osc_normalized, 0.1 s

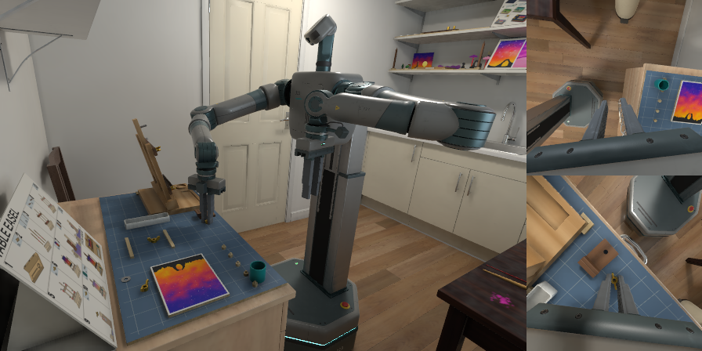R 593 51 823, -1 0 -100, -61 79 0, 14. L 394 376 1016, 0 0 -100, 97 26 0, 30. Base. Camera 950 983 1324, -51 -80 -31, -85 52 5

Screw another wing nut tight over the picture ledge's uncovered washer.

[0.004, -0.001, 0.055, 0.000, 0.000, 0.000, 1.00, 0.000, 0.000, 0.000, 0.000, 0.000, 0.000, 0.53, 0.000, 0.000, 0.000]
